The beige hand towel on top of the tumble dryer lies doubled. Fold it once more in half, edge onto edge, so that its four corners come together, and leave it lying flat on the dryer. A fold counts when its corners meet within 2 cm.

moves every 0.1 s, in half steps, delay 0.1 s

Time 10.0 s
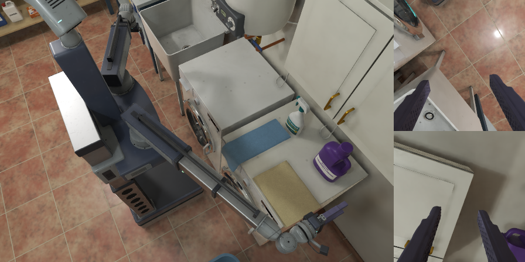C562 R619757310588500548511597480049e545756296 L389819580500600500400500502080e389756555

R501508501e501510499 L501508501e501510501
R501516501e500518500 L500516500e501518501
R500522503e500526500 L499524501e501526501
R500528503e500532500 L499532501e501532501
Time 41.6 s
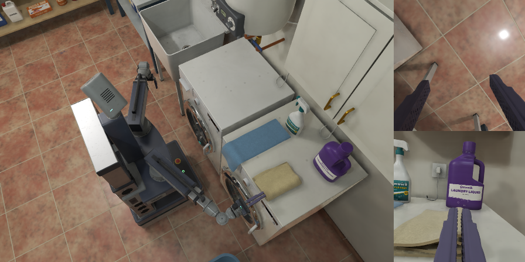C562 R573859352587481546547500412005e500870339 L389933580500600500400500502080e389870555

R560484511503502494500
R557488512
R552492515503500497500
R547496513501500499500
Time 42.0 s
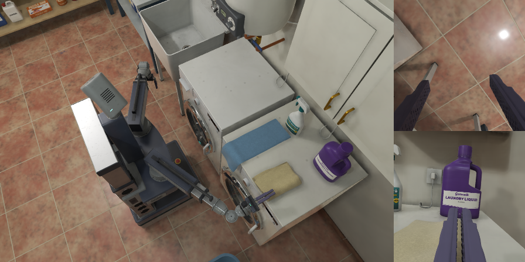C562 R583857354586478545546500411005e508870340 L389933580500600500400500502080e389870555

R543500512500500500500
R540506509497502503500
R536508511
R524508509499500504500
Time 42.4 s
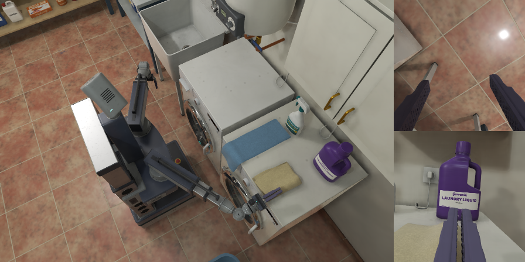C562 R593857357587479545546500411005e517870342 L389933580500600500400500502080e389870555

R514506505499500504500
R506504503
hold
hold
